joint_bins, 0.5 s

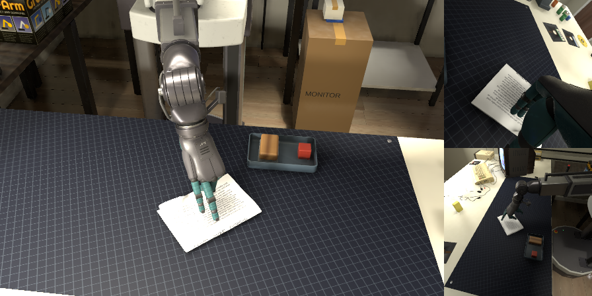R joints -13 86 123 8 -70 -28, 659 177 56, -24 -20 -95, 73 60 -31, 50, tips 8 -9 122, 21 52 120, 4 58 123, -17 141 92, -36 116 86. Torso joints 561. Camera 1291 281 725, -74 -8 -67, -11 99 0

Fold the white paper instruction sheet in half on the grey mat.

145 110 107 151 172 96 137 128 128 128 128 128 128 128 128 128 128 128 128 128 128 128 128
